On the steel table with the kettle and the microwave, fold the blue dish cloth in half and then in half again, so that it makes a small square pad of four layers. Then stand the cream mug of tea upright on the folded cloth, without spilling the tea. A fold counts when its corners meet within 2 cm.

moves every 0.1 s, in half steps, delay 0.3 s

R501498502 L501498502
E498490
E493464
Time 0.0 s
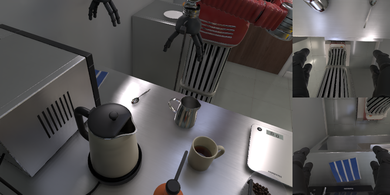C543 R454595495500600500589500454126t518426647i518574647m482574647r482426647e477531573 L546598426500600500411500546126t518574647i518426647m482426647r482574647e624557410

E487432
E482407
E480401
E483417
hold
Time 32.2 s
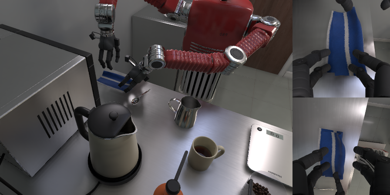C543 R464629448500600500532500595051t519467646i518533646m482533646r482467647e475554528 L485644427447580528543498590044t518530647i518470647m482469646r482525648e597606424

L502506499504500499500
hold
Lr500499500
Lr500496500
Lr500494501
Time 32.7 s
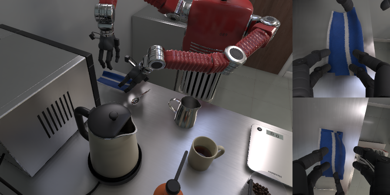C543 R464629448500600500532500595051t519467646i518533646m482533646r482467647e475554528 L485644427447579529543496590044t518530647i518470647m482469646r482526648e597606424

Lr500493498
L500506500r500485498
hold
hold
hold
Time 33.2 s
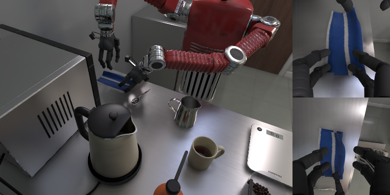C543 R464629448500600500532500595051t519467646i518533646m482533646r482467647e475554528 L485644427447579529543496590044t518530647i518470647m482469646r482518647e597606424

Lr500499499
hold
hold
hold
hold
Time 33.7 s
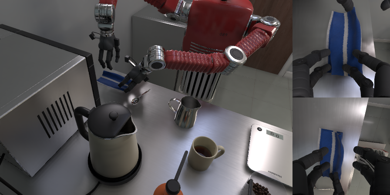C543 R464629448500600500532500595051t519467646i518533646m482533646r482467647e475554528 L485644427447580529543497590044t518530647i518470647m482470646r482510646e597606424

hold
hold
L501494502
L501480502
L500470500
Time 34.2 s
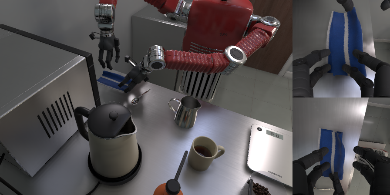C543 R464629448500600500532500595051t519467646i518533646m482533646r482467647e475554528 L485644427446580529543497590044t518530647i518470647m482470646r482510646e597606424

L501470502
L502482503
hold
L501496502
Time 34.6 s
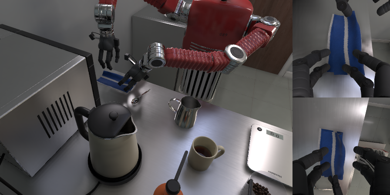C543 R464629448500600500532500595051t519467646i518533646m482533646r482467647e475554528 L485640427447580529543496590044t518530647i518470647m482467647r482510646e597603424

hold
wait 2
Lm500502500r500521501
Lt500502500i500498500m500500499r500523501
hold
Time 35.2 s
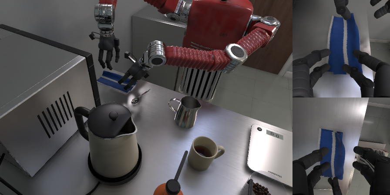C543 R464629448500600500532500595051t519467646i518533646m482533646r482467647e475554528 L485639427447580529543496590044t518530647i518470647m482467647r482510646e597603424

hold
hold
hold
L498502501
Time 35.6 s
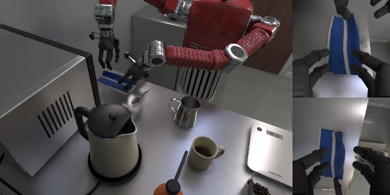C543 R464629448500600500532500595051t519467646i518533646m482533646r482467647e475554528 L485639427447580529543496590048t518532647i518468647m482468646r482532647e597603424

L496512498
L496518498497500500500
L497516500
L498514501
L501514502
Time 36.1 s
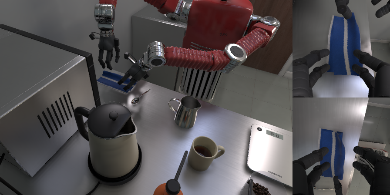C543 R464629448500600500532500595051t519467646i518533646m482533646r482467647e475554528 L485641426447580529543496590048t518532647i518468647m482467646r482533647e596604425

L501512502
Lm500500501
hold
hold
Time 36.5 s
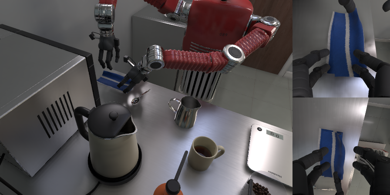C543 R464629448500600500532500595051t519467646i518533646m482533646r482467647e475554528 L484644427447580528543497590048t518532647i518468647m482467646r482533647e596605425

Lr500487500
hold
Lr500487500
Lr500487499
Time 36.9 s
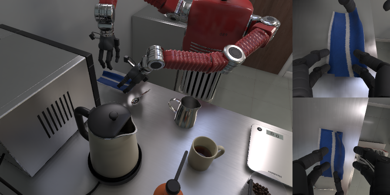C543 R464629448500600500532500595051t519467646i518533646m482533646r482467647e475554528 L484644426447580528543498590048t518532647i518468647m482468646r482530647e596605425

Lr500492499
Lr500494499
Lr500499500
Lr500501500
